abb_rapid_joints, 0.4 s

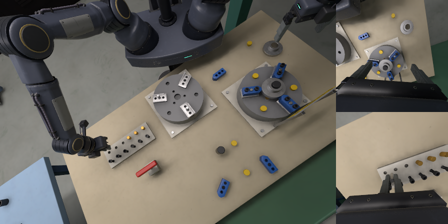R joints 12 49 -16 79 -9 45 -26, 526 -387 84, 0 1 -100, -18 98 1, 11. L joints -1 -5 -27 113 -23 64 -17, 302 399 293, 0 0 -100, 0 100 0, 110. Torso joints 588. Base. Camera 638 22 763, -31 -14 -94, 13 97 -19
T_ROB_R: MoveAbsJ [12.4,49.3,-15.6,79.2,-9.1,45.3,-26.3], vmax, fine, tool0;
T_ROB_R: g_MoveTo 10.7;
T_ROB_L: MoveAbsJ [-1.2,-4.6,-27.0,113.2,-22.6,63.6,-17.0], vmax, fine, tool0;
T_ROB_L: g_MoveTo 110.0;
Set_torso [588.2];
Set_base [0.0,0.0,0.0];

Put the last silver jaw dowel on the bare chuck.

T_ROB_R: MoveAbsJ [0.0,41.5,-18.4,96.8,-11.1,39.2,-15.5], vmax, fine, tool0;
T_ROB_R: g_MoveTo 0.0;
Set_base [0.0,0.1,0.0];
